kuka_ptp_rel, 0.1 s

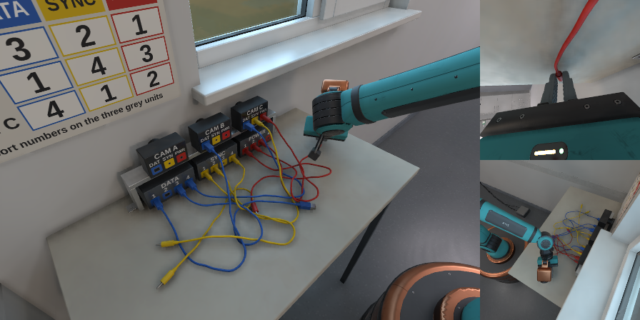R joints -32 2 123 -52 52 102, 636 192 28, 51 -41 -75, 62 78 0, 12. Camera 131 655 506, 70 -26 -66, -37 -93 -3

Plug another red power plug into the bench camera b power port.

PTP_REL {A1 -0.48, A2 -1.28, A3 -0.99, A4 1.18, A5 -0.06, A6 -3.95}
GRIP(0.1)
